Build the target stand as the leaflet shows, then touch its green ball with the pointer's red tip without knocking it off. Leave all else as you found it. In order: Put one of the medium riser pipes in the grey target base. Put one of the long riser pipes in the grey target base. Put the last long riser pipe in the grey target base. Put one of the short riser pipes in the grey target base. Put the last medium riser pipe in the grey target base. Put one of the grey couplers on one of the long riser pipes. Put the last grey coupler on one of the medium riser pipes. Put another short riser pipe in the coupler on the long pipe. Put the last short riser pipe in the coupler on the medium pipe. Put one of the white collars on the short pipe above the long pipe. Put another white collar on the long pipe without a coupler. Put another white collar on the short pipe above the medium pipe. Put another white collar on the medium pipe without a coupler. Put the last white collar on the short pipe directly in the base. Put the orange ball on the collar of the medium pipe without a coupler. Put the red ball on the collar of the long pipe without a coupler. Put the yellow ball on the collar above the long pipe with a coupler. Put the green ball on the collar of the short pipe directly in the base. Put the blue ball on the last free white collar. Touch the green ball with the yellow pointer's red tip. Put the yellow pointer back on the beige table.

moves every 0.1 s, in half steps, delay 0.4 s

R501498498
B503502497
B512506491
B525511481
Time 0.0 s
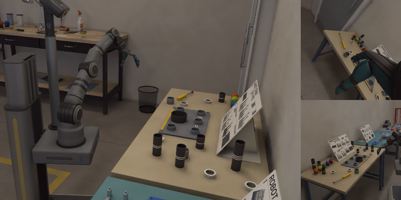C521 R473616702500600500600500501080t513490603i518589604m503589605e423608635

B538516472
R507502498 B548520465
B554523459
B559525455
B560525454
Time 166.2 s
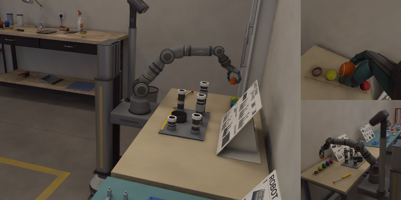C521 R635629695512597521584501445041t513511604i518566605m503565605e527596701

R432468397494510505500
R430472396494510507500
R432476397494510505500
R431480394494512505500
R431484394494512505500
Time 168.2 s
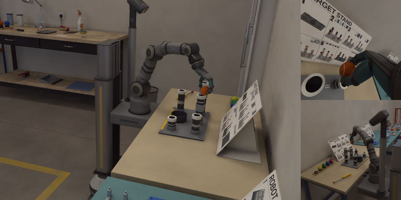C521 R572621600502600503560501420041t513511604i518566605m503565605e511591681

hold
hold
hold
hold
hold
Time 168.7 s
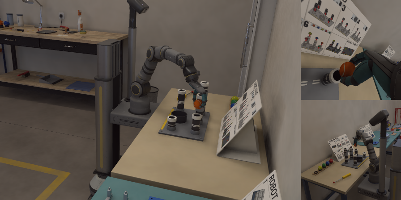C521 R566633591500600500556500417041t513511604i518566605m503565605e512592680

R502500501
hold
R502500501
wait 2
R499516504
R498534506
R498542506
R499540502
R500530500
R500522500
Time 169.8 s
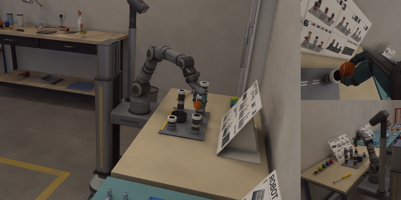C521 R566634592500600500556500417041t513511604i518566605m503565605e511591680

hold
hold
hold
R502498499t500513499i500491499m501495499
Rt500504500i500497500m500498500
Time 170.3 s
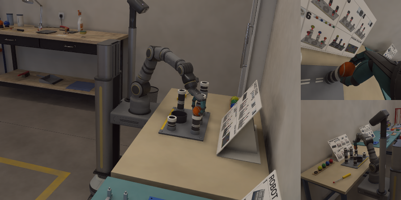C521 R566642593500600500556500417041t513511604i518566605m503565605e511591681

Rt500499500i500501500m500501500
R500498500t500499500i500502500
Rt500499500i500502500m500502500
Rt500498500i500502500m500503500
Rt500495500i500505500m500508500
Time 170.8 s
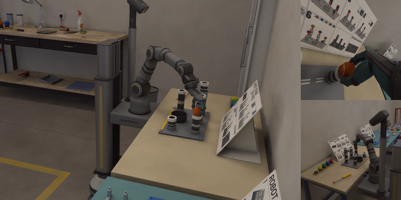C521 R566642592500600500556500417043t513510605i518566605m503565606e511591681

R500496500t500491500i500509500m500511500
R500476500t500493500
R501450502t500496500
R506422516500498500500
R514406537500494500500m501500500
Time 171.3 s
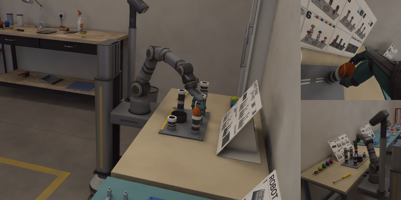C521 R566642593500600500556500417055t513505605i518572605m503573606e511591681

R525404566499488502500
R537416588500486500500
R550432600500486500500
R562446603500486500500
R574460603500486500500
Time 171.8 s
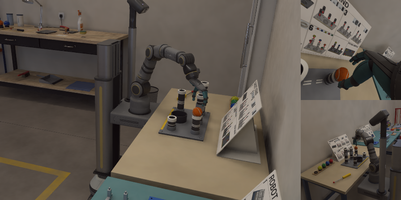C521 R568628597500600500557500418064t513501605i518577605m503578606e510590682

R583472601502488501500
R591484595502488501500
R597494589502488501500
R605506585500488500500
R606516579500488500500
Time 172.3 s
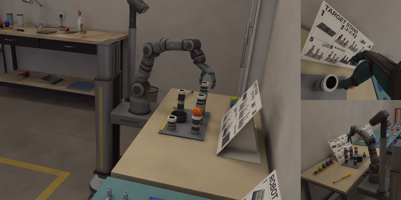C521 R582614622500600500567500426064t513501605i518577605m504578606e507588690

R608528573500488500500
R608540567500490500500
R605554560501490498500
R601568552501490498500
R591582545501490498500
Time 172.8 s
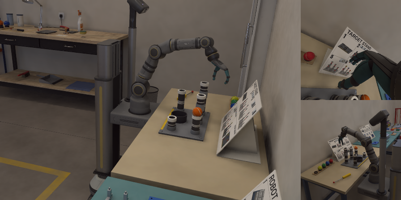C521 R606615641499600500573500432064t513501605i518577605m504578606e518592691

R579596536500492500500
R561606528501494498500
R544612519501494498500
R526600512
R513580504500496500500
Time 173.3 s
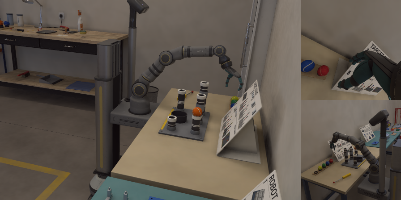C521 R628631653499600500578501438064t513501605i518577605m504578606e533601691

R504546499
hold
hold
hold
hold
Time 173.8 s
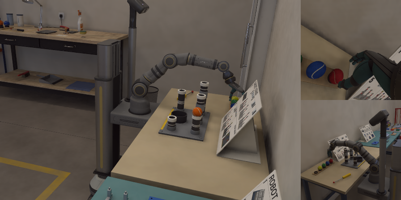C521 R634651656499600500580501440064t513501605i518577605m504578606e536603692

hold
hold
hold
R499500498
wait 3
R495516503
R493534504
R494548505
R498552501e505504512
R500546500
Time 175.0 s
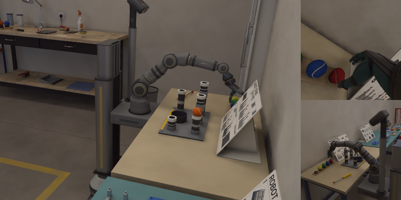C521 R634652656499600500580500440064t513501605i518577605m504578606e536603692

R498534499
R498518499
hold
hold
hold
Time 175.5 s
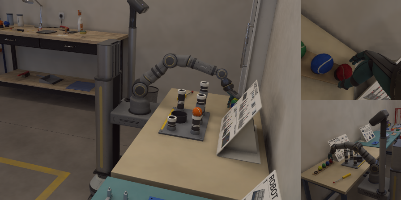C521 R633663657499600500580501440064t513501605i518577605m504578606e537604694

R501500498t500502500i500497500m500498500
R501502498t500508500i500492500m500492500
Rt500512500i500488500m500489500
Rt500511500i500488500m500488500
Rt500511500i500488500m500488500
R500496500t500498500i500496500m500487499
R500478500t500503499i499498499m500500499
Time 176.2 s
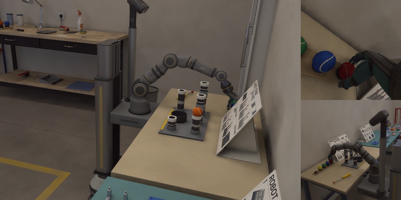C521 R633665657499600500580501440060t513503605i518574605m504576606e537604694

R498452499500496500500t501511499i499495499m500500499
R492420498500492500500t501520498i499493499m500500499
R485396496500486500500t501519498i500491499m500497499
R473384494500482500500t501518497i500487498m500493498
R460380493501478498500
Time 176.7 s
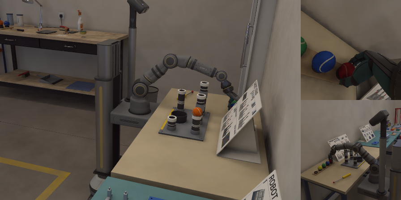C521 R633663657499600500580501440044t513507604i518564605m503563606e537603694

R448382491500476500500
R439386495500476500500
R428394496500476500500
R417402499502476501500
R408410500502476501500
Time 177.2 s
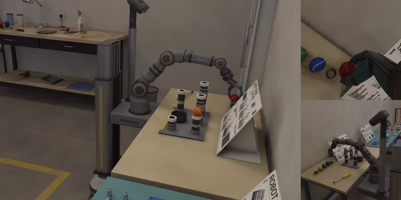C521 R629642656500600500586500449042t513511604i518565606m503565605e530599692

R399418502501478502500
R392430506499478502500
R387440509501478502500
R382454511502478501500
R378464510502478501500
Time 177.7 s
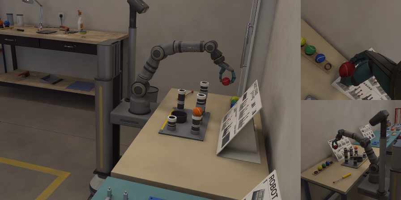C521 R610616655500600500595499469042t513510604i518565606m503564605e513589691

R373480513501478502500
R373496513501478502500
R379522515501480502500
R388546513501480502500
R409572511501482502500
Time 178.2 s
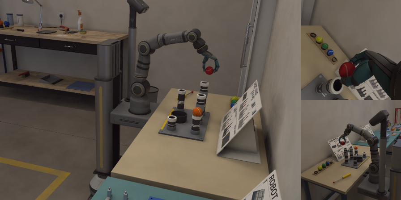C521 R583604658501600500599499486042t513510604i518565606m503564605e492585697

R433588510501484502500
R461586505499490502500
R480572503499494502500
R494544498
R501520498502498501500
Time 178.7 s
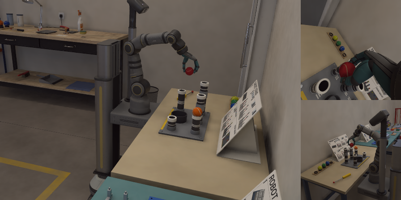C521 R558613661501600500600499502042t513510604i518565606m503564605e472589705

hold
hold
hold
hold
hold
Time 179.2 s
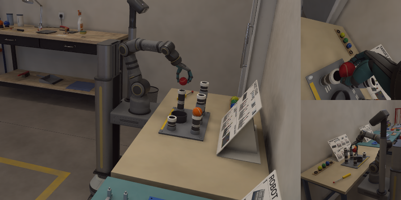C521 R554625661500600500600500506041t513510604i518565606m503564605e469590706

hold
R502502499
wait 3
R497516497
R495532494
R495542494
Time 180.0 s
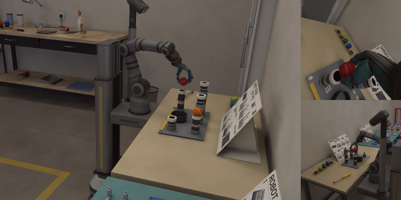C521 R554625661500600500600500506041t513510604i518565606m503564605e469590706

R499540498
R501530498
R501520498
R501510498
hold
hold
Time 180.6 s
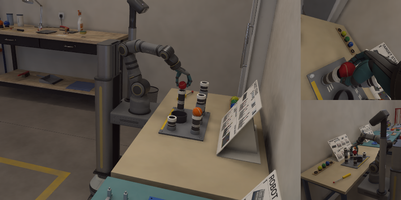C521 R553632661500600500600500506041t513510604i518565606m503564605e468590706

hold
Rt500509499i499493499m501497500
R502498499t499500500i500499500m500499500
Rt500499500i500501500m500501500
Rt500499500i500502500m500502500
Rt501499500i500503500m500503500
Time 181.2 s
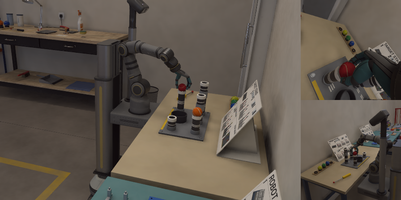C521 R553634661500600500600500506042t513510604i518565606m503564605e467590706

Rt500498500i500503500m500503500
Rt500492500i500509500m500509500
R501494498t500492500i500510500m500510500
R500476500t500495500i499508500
R504452501
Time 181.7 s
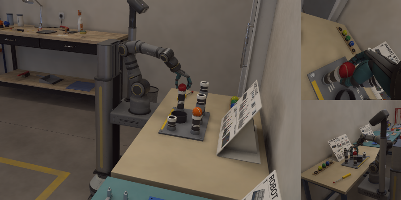C521 R553634661500600500600500506047t513508604i518568606m503567605e468590706

R515422504500502500500
R534406512m500501500
R563416527500504500500
R591440539500506500500
R611468549500506500500
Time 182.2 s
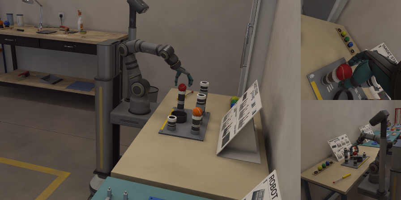C521 R554626661500600500600500506064t512501604i518578606m503577605e469590706

R620490552500506500500
R622508552500506500500
R622518552501506498500
R620526552
R618532551501504498500
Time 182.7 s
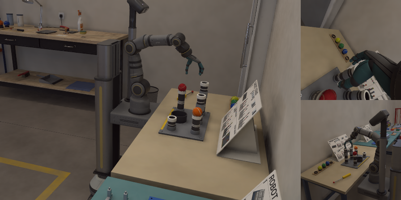C521 R571613669499600500600501502064t512501604i518578606m503578605e478587703

R617538551501506498500
R617544551
R615548550499504498500
R613552548499504498500
R611556547499506498500
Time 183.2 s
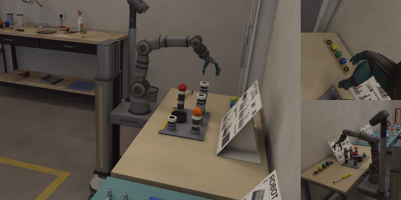C521 R601619682499600500600501497064t512501604i518578606m503578605e500586697

R609560546501506498500
R607566546501506498500
R604570545
R596578541499504498500
R584580535499504498500
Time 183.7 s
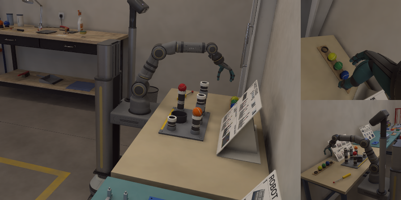C521 R626631693499600500600501493064t512501604i518578606m503578605e522593696

R562574524499504498500
R537562515501504498500
R517538505
hold
hold
